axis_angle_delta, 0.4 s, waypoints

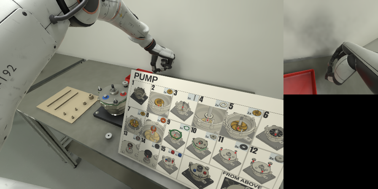R 855 -192 919, 3 -5 -100, 50 -87 6, 9, tips 25 44 154, 25 86 156, 9 64 89, -14 60 80, -31 60 73. Camera 136 -216 1321, 76 17 -63, 18 -98 -5

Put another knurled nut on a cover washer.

position: -2.2 3.4 4.6; rotation: 0.02 0.03 -1.00 9.2; gripper: 0.0; thumb: 0.1 1.0 -0.4; index: 0.1 -1.0 -0.5; middle: 0.0 0.0 0.0; ring: 0.0 0.0 0.0; little: 0.1 0.0 0.0
